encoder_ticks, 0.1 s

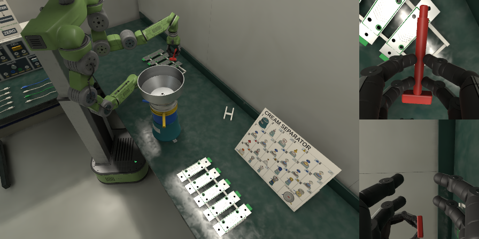R joints -60 -24 36 75 74 51 81, 475 136 933, 96 28 0, -1 0 -100, 40, tips 19 -28 147, 18 28 146, -18 28 146, -18 -28 147. L joints 18 -9 87 32 125 140 -82, 504 336 943, 0 1 -100, 99 -17 0, 7, tips 19 12 146, 18 -11 146, -18 -12 146, -18 11 146. Torso joints 711. Base. Camera 495 -1093 1919, 1 64 -77, 100 -5 -2
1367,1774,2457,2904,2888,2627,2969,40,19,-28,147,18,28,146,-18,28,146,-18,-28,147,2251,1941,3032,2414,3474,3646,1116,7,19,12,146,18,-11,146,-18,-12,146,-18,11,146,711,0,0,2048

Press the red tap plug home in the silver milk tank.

1367,1773,2457,2904,2888,2627,2968,40,19,-28,147,18,28,146,-18,29,147,-18,-28,147,2212,1953,3030,2403,3486,3633,1068,0,19,2,141,18,4,139,-18,3,139,-18,-5,139,711,0,0,2048
